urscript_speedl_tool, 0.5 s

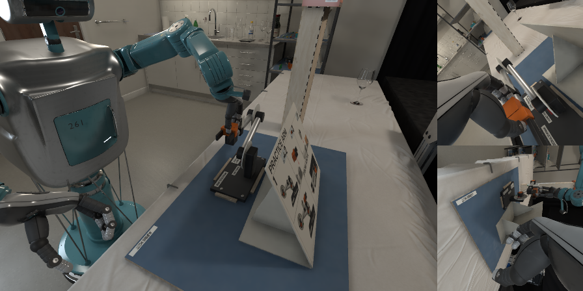R -217 347 223, 59 71 -38, 54 0 84, 55, tips 16 12 124, 21 82 125, 5 81 125. L 48 324 638, -1 100 -2, -41 -2 -91, 46, tips 15 -16 125, 21 -77 125, 4 -77 125. Base. Camera 558, 1 53 85, 100 -1 0

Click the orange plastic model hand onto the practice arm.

speedl(in_tool([0.000, 0.000, 0.000, 0.00, 0.00, 0.00]), a=5) # right
rq_move(108) # right
set_thumb([0.000, 0.000, 0.000]) # right
set_index([0.000, 0.000, 0.000]) # right
set_middle([0.000, 0.000, 0.000]) # right
speedl(in_tool([0.002, -0.001, 0.008, 0.00, 0.00, 0.00]), a=5) # left
rq_move(173) # left
set_thumb([0.000, 0.000, 0.000]) # left
set_index([0.000, 0.000, 0.000]) # left
set_middle([0.000, 0.000, 0.000]) # left
set_base([0.000, 0.000, 0.000])
